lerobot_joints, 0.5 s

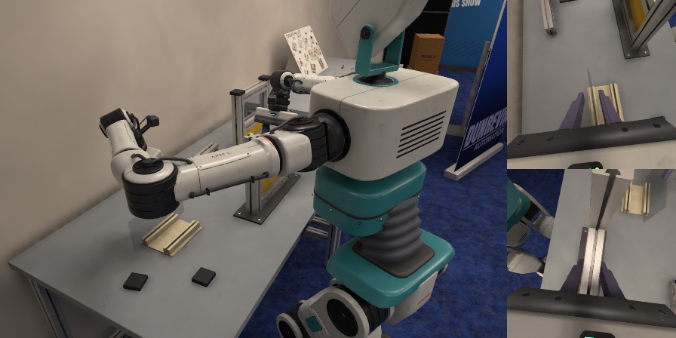R joints 79 15 -75 99 -88 85 -33, 372 70 139, -15 33 -93, 90 43 0, 38. L joints 77 87 -75 98 -71 77 -55, 430 414 137, 17 -37 -91, -90 -43 0, 35. Torso joints 305. Base. Camera -417 710 682, 70 -52 -49, -60 -80 -1
{"right_j1.pos": 78.6, "right_j2.pos": 14.8, "right_j3.pos": -75.2, "right_j4.pos": 99.0, "right_j5.pos": -87.7, "right_j6.pos": 85.4, "right_j7.pos": -32.7, "right_grip.pos": 30, "left_j1.pos": 76.8, "left_j2.pos": 86.6, "left_j3.pos": -75.4, "left_j4.pos": 98.2, "left_j5.pos": -71.0, "left_j6.pos": 77.4, "left_j7.pos": -55.0, "left_grip.pos": 28, "t1.pos": 305.4, "forward.pos": 0.0, "left.pos": 0.0, "turn_left.pos": 0.0}

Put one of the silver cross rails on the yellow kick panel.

{"right_j1.pos": 76.1, "right_j2.pos": 15.3, "right_j3.pos": -77.3, "right_j4.pos": 99.1, "right_j5.pos": -90.3, "right_j6.pos": 83.2, "right_j7.pos": -33.7, "right_grip.pos": 1, "left_j1.pos": 76.8, "left_j2.pos": 86.6, "left_j3.pos": -75.4, "left_j4.pos": 98.2, "left_j5.pos": -71.0, "left_j6.pos": 77.3, "left_j7.pos": -55.0, "left_grip.pos": 28, "t1.pos": 305.6, "forward.pos": 0.0, "left.pos": 0.0, "turn_left.pos": 0.0}
